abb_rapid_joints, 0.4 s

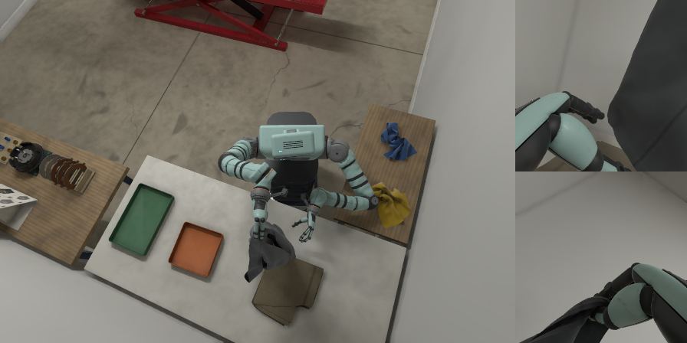R joints 159 45 -78 53 -149 79 -154, 639 -99 653, 85 -6 -53, 53 -4 85, 0, tips 12 34 105, 18 40 105, 3 40 105. L joints 69 49 -40 138 27 -90 149, 549 32 193, 55 -76 -34, -82 -41 -40, 72, tips 13 4 104, 17 -79 107, 3 -83 105. Torso joints 105. Base. Camera 770 -8 1580, -35 -11 -93, -5 99 -10
T_ROB_R: MoveAbsJ [159.1,45.4,-77.9,53.4,-149.1,78.5,-153.9], vmax, fine, tool0;
T_ROB_R: g_MoveTo 0.0;
T_ROB_R: Set_thumb [11.8,33.8,104.6];
T_ROB_R: Set_index [18.2,40.2,104.9];
T_ROB_R: Set_middle [3.2,39.8,104.7];
T_ROB_L: MoveAbsJ [68.9,49.0,-40.5,138.1,27.1,-89.5,149.0], vmax, fine, tool0;
T_ROB_L: g_MoveTo 71.9;
T_ROB_L: Set_thumb [12.7,3.5,104.5];
T_ROB_L: Set_index [17.2,-79.2,107.0];
T_ROB_L: Set_middle [3.3,-82.7,105.2];
Set_torso [105.0];
Set_base [0.0,0.0,0.0];

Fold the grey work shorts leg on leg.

T_ROB_R: MoveAbsJ [159.1,45.4,-77.9,53.3,-149.0,78.5,-153.9], vmax, fine, tool0;
T_ROB_R: Set_thumb [17.3,69.2,83.7];
T_ROB_R: Set_index [14.3,17.2,90.5];
T_ROB_R: Set_middle [4.4,28.4,97.9];
T_ROB_L: g_MoveTo 72.2;
T_ROB_L: Set_thumb [12.8,3.8,104.5];
T_ROB_L: Set_index [17.3,-82.7,105.1];
T_ROB_L: Set_middle [3.4,-82.8,105.2];
Set_base [0.2,0.2,0.0];
